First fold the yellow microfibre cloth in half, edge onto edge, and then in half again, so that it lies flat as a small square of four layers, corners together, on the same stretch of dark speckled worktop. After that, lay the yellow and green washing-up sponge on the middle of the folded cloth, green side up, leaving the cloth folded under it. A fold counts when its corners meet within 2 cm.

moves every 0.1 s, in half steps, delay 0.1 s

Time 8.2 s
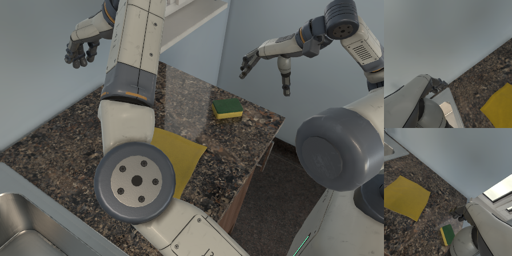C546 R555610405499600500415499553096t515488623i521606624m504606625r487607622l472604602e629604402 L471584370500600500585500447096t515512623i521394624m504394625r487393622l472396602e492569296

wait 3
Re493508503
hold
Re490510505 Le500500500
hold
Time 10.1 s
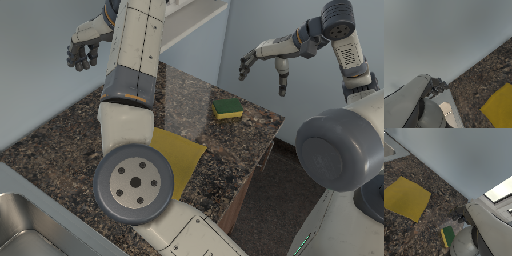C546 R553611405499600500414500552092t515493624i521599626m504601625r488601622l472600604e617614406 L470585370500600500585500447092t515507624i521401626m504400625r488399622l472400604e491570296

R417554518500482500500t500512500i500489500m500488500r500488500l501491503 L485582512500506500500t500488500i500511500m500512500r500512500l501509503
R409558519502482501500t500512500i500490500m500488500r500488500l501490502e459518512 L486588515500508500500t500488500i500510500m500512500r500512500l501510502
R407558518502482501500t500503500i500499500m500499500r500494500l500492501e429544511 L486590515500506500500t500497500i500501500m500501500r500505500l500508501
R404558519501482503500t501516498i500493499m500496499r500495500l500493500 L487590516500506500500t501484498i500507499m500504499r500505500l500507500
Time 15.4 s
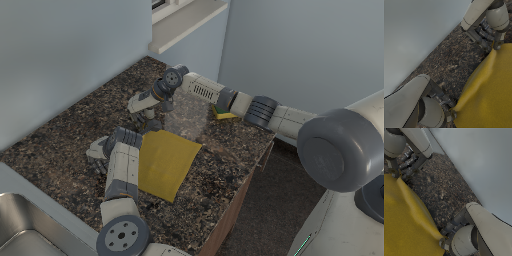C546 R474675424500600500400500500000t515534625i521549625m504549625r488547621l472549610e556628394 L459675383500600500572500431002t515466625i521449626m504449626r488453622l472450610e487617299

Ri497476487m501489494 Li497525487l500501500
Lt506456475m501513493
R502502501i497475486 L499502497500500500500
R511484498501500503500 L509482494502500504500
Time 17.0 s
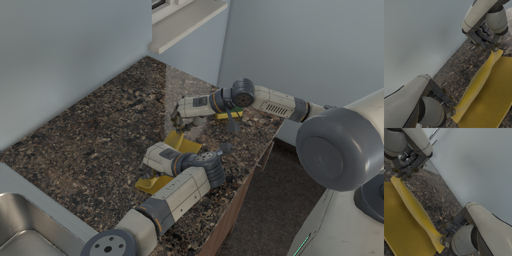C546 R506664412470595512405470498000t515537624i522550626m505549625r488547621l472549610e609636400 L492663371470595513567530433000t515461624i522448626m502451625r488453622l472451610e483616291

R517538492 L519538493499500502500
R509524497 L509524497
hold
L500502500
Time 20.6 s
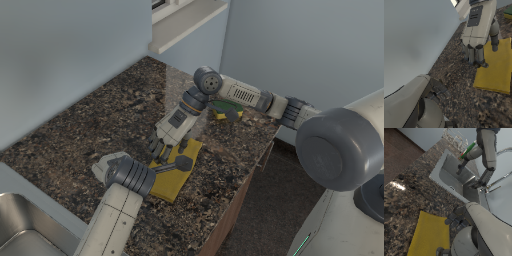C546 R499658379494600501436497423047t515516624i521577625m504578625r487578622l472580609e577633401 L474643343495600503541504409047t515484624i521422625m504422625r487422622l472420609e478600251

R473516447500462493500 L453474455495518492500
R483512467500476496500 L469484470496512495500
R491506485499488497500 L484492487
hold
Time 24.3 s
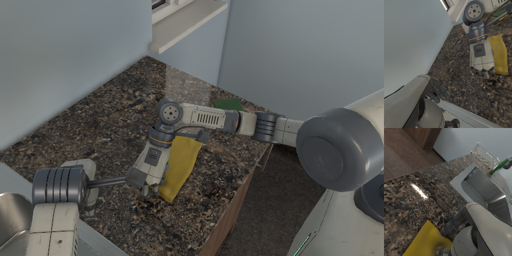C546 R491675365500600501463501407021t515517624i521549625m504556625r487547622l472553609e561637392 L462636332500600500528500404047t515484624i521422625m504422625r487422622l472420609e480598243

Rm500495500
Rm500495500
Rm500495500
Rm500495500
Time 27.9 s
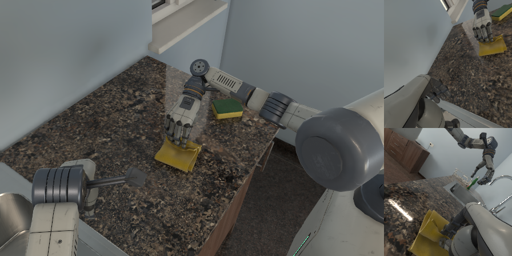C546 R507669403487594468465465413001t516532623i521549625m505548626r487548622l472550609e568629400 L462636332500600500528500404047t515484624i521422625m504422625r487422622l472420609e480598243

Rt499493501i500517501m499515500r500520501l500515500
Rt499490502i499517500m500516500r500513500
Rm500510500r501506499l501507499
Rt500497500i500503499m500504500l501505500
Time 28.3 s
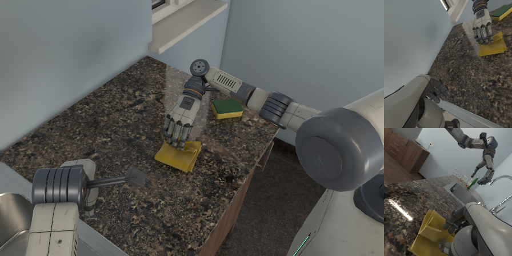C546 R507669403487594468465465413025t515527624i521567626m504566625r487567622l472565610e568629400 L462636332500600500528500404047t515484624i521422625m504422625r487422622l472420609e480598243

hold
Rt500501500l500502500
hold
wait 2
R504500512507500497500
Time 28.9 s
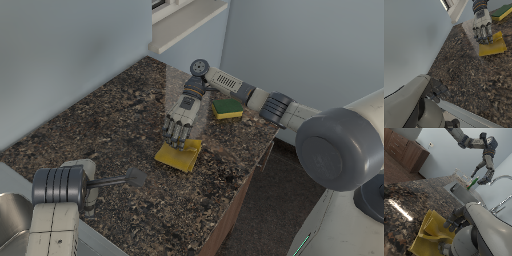C546 R507669403487594468465465413027t515526624i521568625m504568625r488568622l472570609e568629400 L462636332500600500528500404047t515484624i521422625m504422625r487422622l472420609e480598243

R513502532519500493500
R517502547526500489500
R520500551531500489500
R518486542527500491500
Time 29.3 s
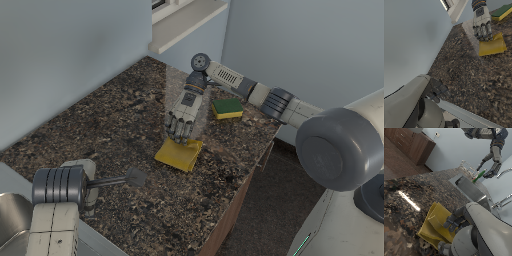C546 R509669409492597479464477410027t515526625i521568625m504568625r488568622l472570609e568626402 L462636332500600500528500404047t515484624i521422625m504422625r487422622l472420609e480598243

R510466528519500493500
R506464513510500495500
R502482504
hold
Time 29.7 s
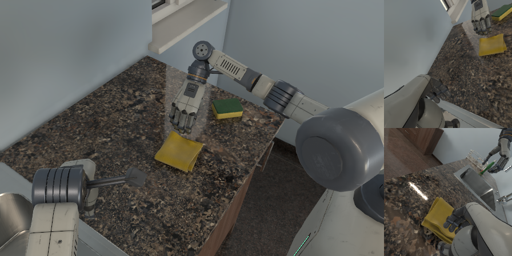C546 R512663416497600494463493407027t515526625i521568625m504568625r488568622l472570609e570623404 L462636332500600500528500404047t515484624i521422625m504422625r487422622l472420609e480598243

hold
hold
R508488510500522500500t500488500i500512500m500512500r500512500l500512500
R519476522500544500500t500476500i500524501m500519501r500518501l500523498
R528472530500556500500t500472499i500527500m500525500r500526500l499525497e582506517
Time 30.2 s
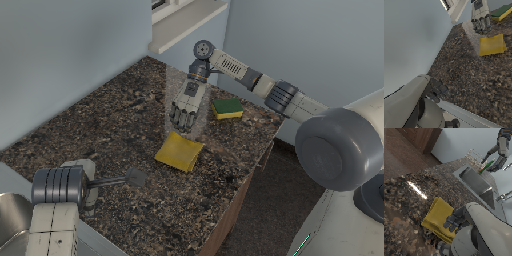C546 R512662417497600494457494410031t515524625i521570625m504570625r488570622l472572610e572623405 L462636332500600500528500404047t515484624i521422625m504422625r487422622l472420609e480598243

R529474533503564499500t500481500m500519500r500520499l500516496e590500515
R527478532501566498500r500512499
R527484532500568500500t500497500
R529486533500568500500
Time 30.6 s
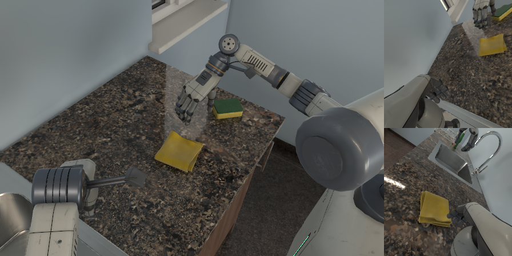C546 R518657424496600497422495438084t515497625i521596625m504596626r488596622l472597606e590624408 L462636332500600500528500404047t515484624i521422625m504422625r487422622l472420609e480598243

R529488533501568498500
R529488533501566498500
R529490533500568500500
R529494533500568500500
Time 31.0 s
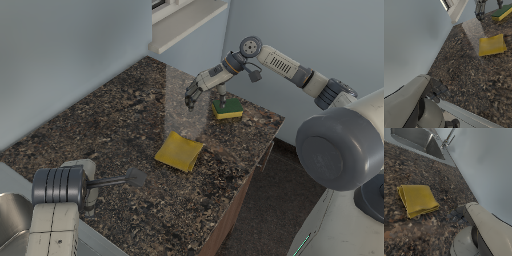C546 R525654432496600499401496484085t515496624i521597625m504597626r488597622l472597606e606621408 L462636332500600500528500404047t515484624i521422625m504422625r487422622l472420609e480598243

R529498533499568497500
R528504535499568497500
R528508535498568499500
R529512533498568499500
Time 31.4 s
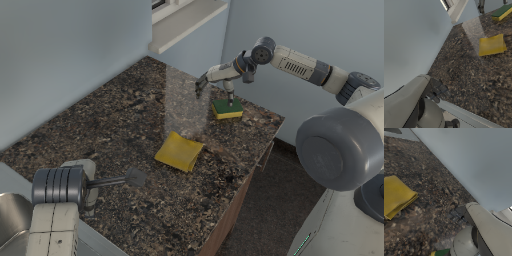C546 R531653440498600501406498535085t515496624i521597625m504597626r488597622l472597606e617614406 L462636332500600500528500404047t515484624i521422625m504422625r487422622l472420609e480598243

R528514535498568499500
R528514535500568500500
R528512535500568500500
R527512532498562499500
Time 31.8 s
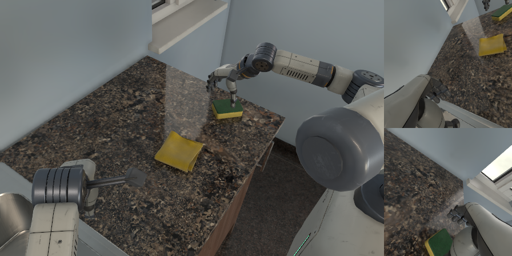C546 R536656446499600501430499572085t515496624i521597625m504597626r488597622l472597606e618612406 L462636332500600500528500404047t515484624i521422625m504422625r487422622l472420609e480598243

R522510529498556499500
R516508520501540498500
R508504513501522498500
R504502505500510500500
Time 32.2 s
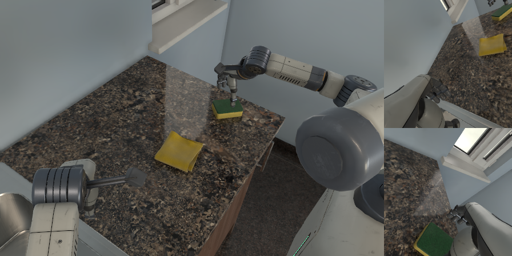C546 R542659453500600500470500596085t515496624i521597625m504597626r488597622l472597606e614617406 L462636332500600500528500404047t515484624i521422625m504422625r487422622l472420609e480598243

hold
hold
hold
R501520498
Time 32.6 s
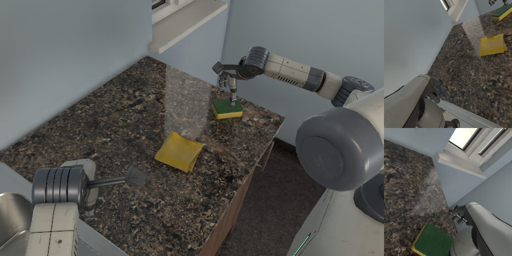C546 R543659454500600500475500597085t515496624i521597625m504597626r488597622l472597606e614618406 L462636332500600500528500404047t515484624i521422625m504422625r487422622l472420609e480598243

R505540496
R506552494498502499500e507504497
R505552496
R504546498
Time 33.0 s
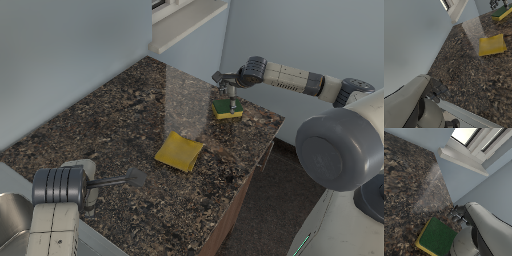C546 R544667453500600500475500597085t515496624i521597625m504597626r488597622l472597606e615618406 L462636332500600500528500404047t515484624i521422625m504422625r487422622l472420609e480598243

R505538496
R502522497
hold
R500500500
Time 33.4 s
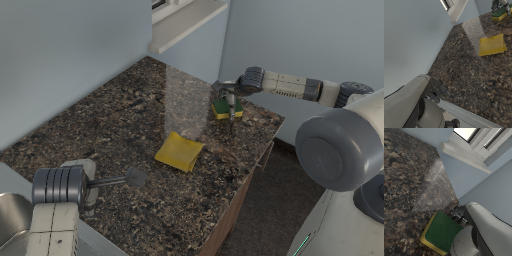C546 R544674452500600500476500597085t515496624i521597625m504597626r488597622l472597606e615620405 L462636332500600500528500404047t515484624i521422625m504422625r487422622l472420609e480598243

hold
Rt500506500i500493500m500495500r500494500l501487504
Rt500512500i500487500m500489500r500488500l501485504
Rt500511500i500487500m500489500r500488500
Rt500511500i500487500m500488500r500488500l500494500
Rt500510500i500494500m500494500r500495500l500496500
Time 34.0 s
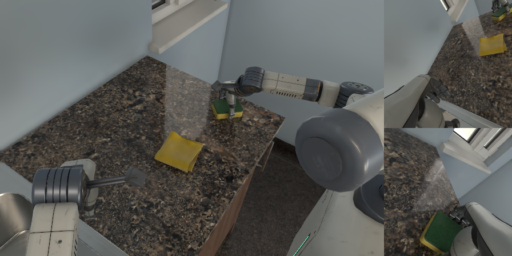C546 R544674452500600500476500597069t515504625i521587625m504589626r488589622l473585609e615620405 L462636332500600500528500404047t515484624i521422625m504422625r487422622l472420609e480598243

Ri500495500m500495500r500495500
Rt500503500i500496500m500495500r500496500
Rt500500499i500499500m500499500r500493500l500497500
Rt500506500i500496500m500498499l500497500
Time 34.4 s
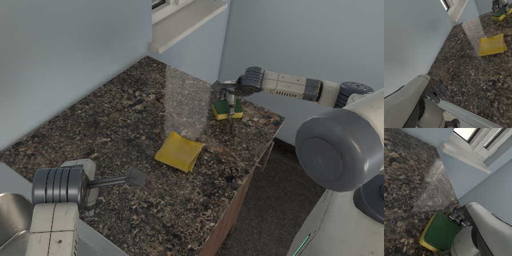C546 R544674452500600500476500597055t515511625i521580625m504581626r488581622l473580609e615620405 L462636332500600500528500404047t515484624i521422625m504422625r487422622l472420609e480598243

Rt500509500i500496500m500498499r500495500
hold
Rt500508500i500496500m500498500r500496500l500498500
Rt500508500i500496500m500497500
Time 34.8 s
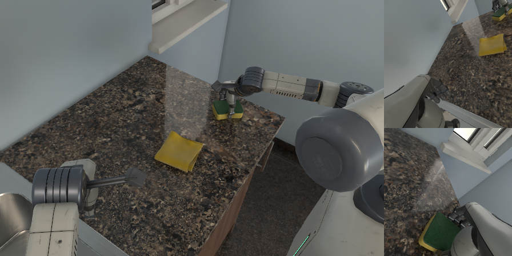C546 R544674452500600500476500597052t516512625i521578625m504579625r487577622l473577609e615620405 L462636332500600500528500404047t515484624i521422625m504422625r487422622l472420609e480598243

Rt500508499l500498500
Ri500496499r500496499l500498500
R500496500t500508499i500495499m500497499l500498500
R498472496t499508499r500496499l500498500
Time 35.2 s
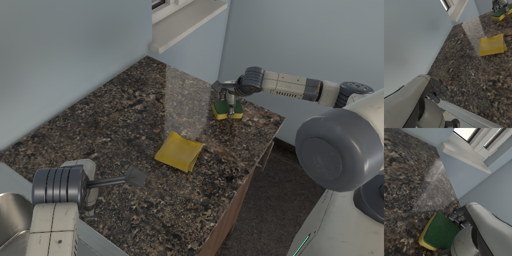C546 R544674452500600500476500597049t516513625i521577626m504578625r487575622l472575609e615620405 L462636332500600500528500404047t515484624i521422625m504422625r487422622l472420609e480598243

R493444493m500497500r500496500
R485428483i500496500
R475428469500494500500m500497500l500499500
R457448446500474500500t499506500r500496500l500498500
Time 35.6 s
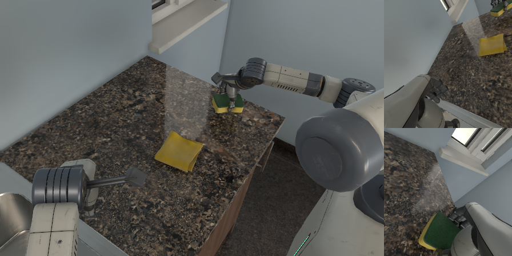C546 R543666451500600500476500597047t516514624i521576625m504577625r487574622l472574609e615618406 L462636332500600500528500404047t515484624i521422625m504422625r487422622l472420609e480598243

R441472426500454500500t499505500i500497500
R432488413500446500500t499504500
R428494408500446500500i500498500m500499500
R427500407497446501500t499505500
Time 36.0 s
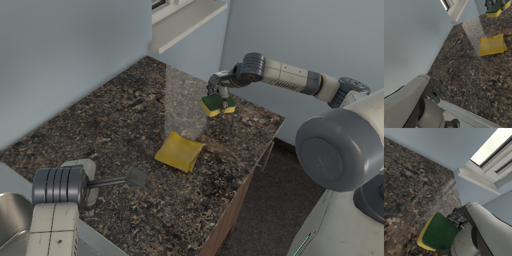C546 R531656436500600501449500586047t516513625i521575626m504575625r487572622l472572609e611619407 L462636332500600500528500404047t515484624i521422625m504422625r487422622l472420609e480598243

R429498411497448501500t499504500
R430498409500448500500i500498500
R430500409500448500500
R441510426499456502500
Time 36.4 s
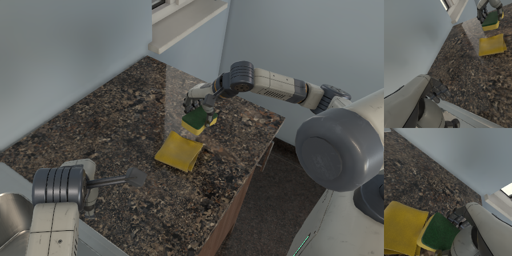C546 R515656416501600500419500559049t516511625i521575626m504576626r487572622l472572609e601626407 L462636332500600500528500404047t515484624i521422625m504422625r487422622l472420609e480598243

R457522446499466502500
R473536464499482502500
R484542477
R492544487
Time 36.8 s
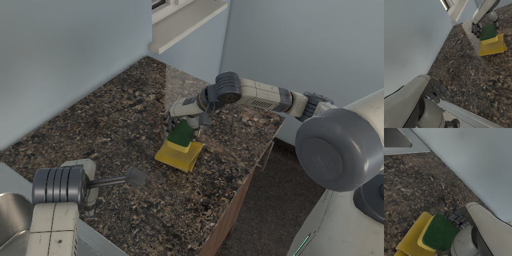C546 R505660403500600500407500537050t516511625i521576626m504576626r487572622l472572609e592631405 L462636332500600500528500404047t515484624i521422625m504422625r487422622l472420609e480598243

R494540494500500500500i500498500
R498526496
hold
hold
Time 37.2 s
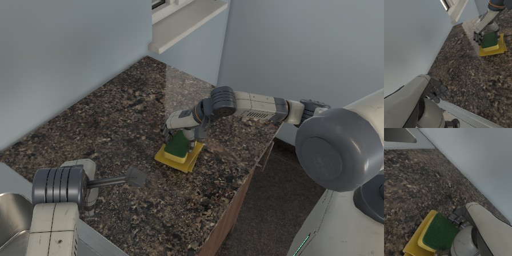C546 R504668401500600500407500536050t516511625i521576626m504576626r487572622l472572609e592634403 L462636332500600500528500404047t515484624i521422625m504422625r487422622l472420609e480598243

hold
Rt499503500i500500499m500501500r501500500l500502500
Rt499497500i500508500m500508500r500509500l500511501
Rt499490500i500516500m500516500r500519500l500520499
Rt500489500i500516500m500517500r500516500l500521497
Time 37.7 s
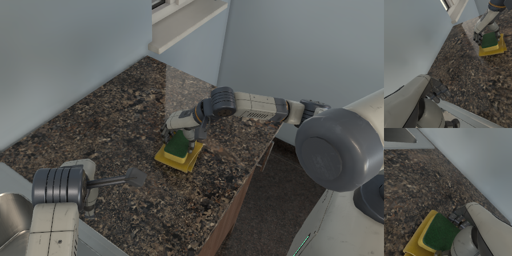C546 R504668401500600500407500536052t515510625i521577626m504577626r487573623l472573610e592634403 L462636332500600500528500404047t515484624i521422625m504422625r487422622l472420609e480598243

Rt500491499i500511499r501516499
Rt500496499r500508499
Rr500504499
Rl500502499
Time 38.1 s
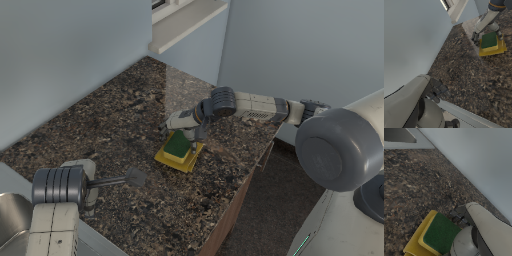C546 R504668401500600500407500537081t515499624i521594625m504595626r488595622l472594607e592634403 L462636332500600500528500404047t515484624i521422625m504422625r487422622l472420609e480598243

hold
hold
R500488500
R499464502
R501446503e491474513
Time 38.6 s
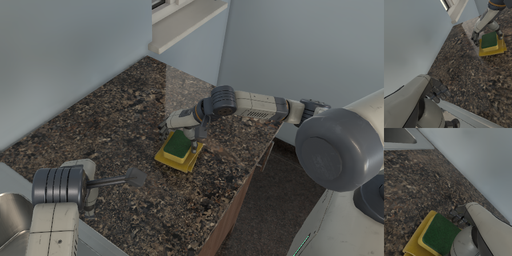C546 R504666401500600500407500537081t515499624i521595625m504595626r487596622l473594608e592634403 L462636332500600500528500404047t515484624i521422625m504422625r487422622l472420609e480598243

R503438507
R511438519
R520438535
R533444552500498500500
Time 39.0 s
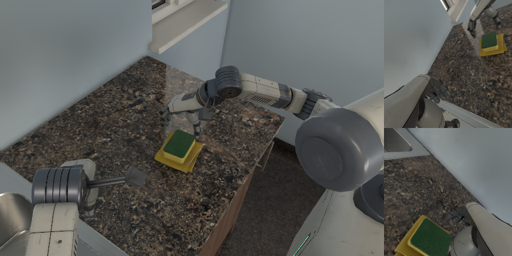C546 R505653404500600500407500536081t515499624i521595625m504595626r487596622l473594608e591628406 L462636332500600500528500404047t515484624i521422625m504422625r487422622l472420609e480598243

R544450569500496500500
R548454576501496498500
R546456575501496498500
R538464563500496500500
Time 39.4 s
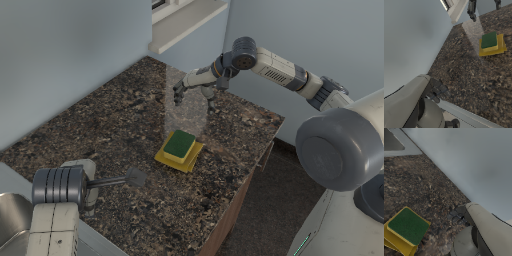C546 R513643416500600500406500534081t515499624i521595625m504595626r487596622l473594608e599621409 L462636332500600500528500404047t515484624i521422625m504422625r487422622l472420609e480598243

R528476542
R515488524
hold
hold
